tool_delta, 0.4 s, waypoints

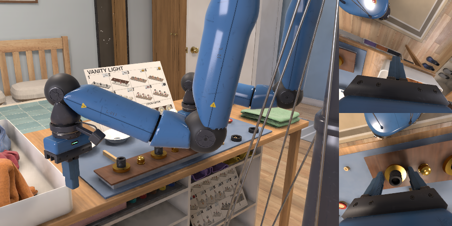R 79 468 1110, 0 100 0, -77 0 -64, 66. L -230 390 674, 0 100 0, -61 0 -79, 0. Base. Camera 1319, 0 31 95, 100 0 0

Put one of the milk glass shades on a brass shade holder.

R490504440492499507460 L499500500500500501500 B500500500
